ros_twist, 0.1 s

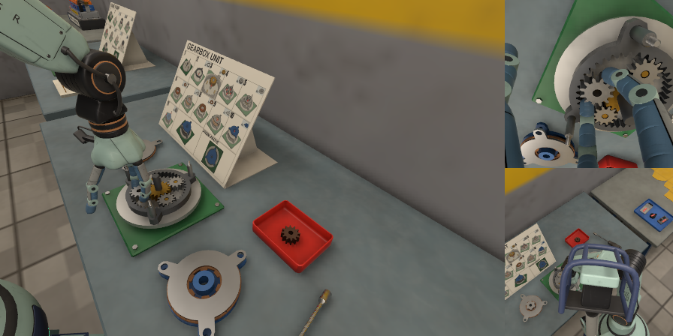R 250 183 72, 0 0 -100, 94 34 0, 75, tips 0 -85 146, 24 11 154, -23 10 153. Base. Camera 350 -281 465, 28 73 -62, 94 -33 3

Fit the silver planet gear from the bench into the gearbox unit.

twist: {linear: {x: 0.001, y: 0.000, z: -0.024}, angular: {x: 0.00, y: 0.00, z: 0.00}}
gripper: {position: 0.060}
thumb: {thumb_x: 0.000, thumb_y: 0.000, thumb_z: 0.000}
index: {index_x: 0.000, index_y: 0.000, index_z: 0.000}
middle: {middle_x: 0.000, middle_y: 0.000, middle_z: 0.000}
cmd_vel: {linear: {x: 0.000, y: 0.000}, angular: {z: 0.00}}
